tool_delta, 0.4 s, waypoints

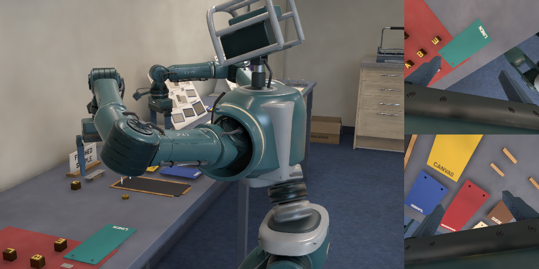R -153 430 1655, 1 100 0, -50 1 86, 110. L -224 366 1043, -1 100 1, 94 0 34, 110. Base. Camera 557, 0 26 97, 100 0 0

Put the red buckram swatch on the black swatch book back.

R477503554500500576500 L460470543500500418500 B500500500
